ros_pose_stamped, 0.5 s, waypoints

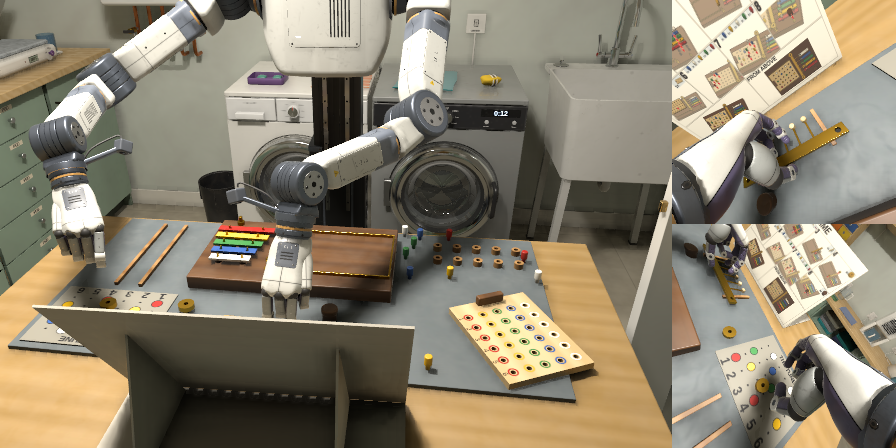R 629 -338 961, 0 0 -100, 84 54 0, 14, tips 18 27 107, 17 67 108, 7 43 74, -10 41 66, -21 39 59. L 668 -15 903, -17 -8 -98, -99 3 17, 15, tips 15 -22 124, 21 -71 126, 6 -34 78, -12 -72 122, -18 -33 68. Base. Camera 1418 181 1490, -87 -11 -48, -12 99 -2
right_pose: {position: {x: 0.6286, y: -0.3384, z: 0.9612}, orientation: {x: -0.477, y: -0.879, z: -0.001, w: 0.003}}
right_gripper: {position: 0.0137}
right_thumb: {thumb_x: 0.0177, thumb_y: 0.0265, thumb_z: 0.1067}
right_index: {index_x: 0.0174, index_y: 0.0671, index_z: 0.1078}
right_middle: {middle_x: 0.0067, middle_y: 0.0433, middle_z: 0.0741}
right_ring: {ring_x: -0.0098, ring_y: 0.0407, ring_z: 0.0659}
right_little: {little_x: -0.0212, little_y: 0.0387, little_z: 0.0593}
left_pose: {position: {x: 0.6680, y: -0.0148, z: 0.9029}, orientation: {x: 0.696, y: -0.712, z: -0.032, w: 0.090}}
left_gripper: {position: 0.0153}
left_thumb: {thumb_x: 0.0148, thumb_y: -0.0219, thumb_z: 0.1243}
left_index: {index_x: 0.0209, index_y: -0.0709, index_z: 0.1259}
left_middle: {middle_x: 0.0058, middle_y: -0.0335, middle_z: 0.0780}
left_ring: {ring_x: -0.0124, ring_y: -0.0719, ring_z: 0.1217}
left_little: {little_x: -0.0177, little_y: -0.0327, little_z: 0.0678}
base: {forward: 0.0000, left: 0.0000, turn_left: 0.000}

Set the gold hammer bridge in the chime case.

right_gripper: {position: 0.0128}
right_thumb: {thumb_x: 0.0176, thumb_y: 0.0265, thumb_z: 0.1067}
right_index: {index_x: 0.0175, index_y: 0.0662, index_z: 0.1080}
right_middle: {middle_x: 0.0067, middle_y: 0.0433, middle_z: 0.0742}
right_ring: {ring_x: -0.0098, ring_y: 0.0406, ring_z: 0.0653}
right_little: {little_x: -0.0211, little_y: 0.0387, little_z: 0.0593}
left_pose: {position: {x: 0.6654, y: -0.0165, z: 0.8939}, orientation: {x: 0.694, y: -0.714, z: -0.030, w: 0.089}}
left_gripper: {position: 0.0151}
left_thumb: {thumb_x: 0.0154, thumb_y: -0.0227, thumb_z: 0.1247}
left_index: {index_x: 0.0210, index_y: -0.0712, index_z: 0.1257}
left_middle: {middle_x: 0.0058, middle_y: -0.0335, middle_z: 0.0779}
left_ring: {ring_x: -0.0125, ring_y: -0.0718, ring_z: 0.1217}
left_little: {little_x: -0.0176, little_y: -0.0327, little_z: 0.0677}
base: {forward: 0.0000, left: 0.0000, turn_left: 0.001}
